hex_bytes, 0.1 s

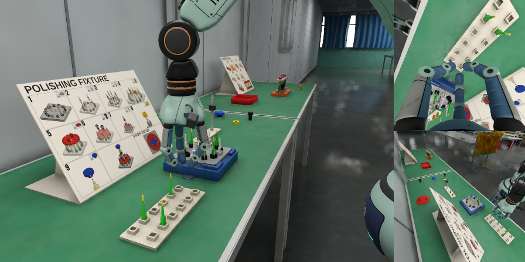R -30 243 585, 1 100 1, -96 1 27, 17, tips 0 -17 147, 14 8 146, -14 9 147. Base. Camera 347, 0 29 96, 100 0 0

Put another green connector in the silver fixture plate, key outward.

92581581C805802823DFD800800800800800800800800800800800800
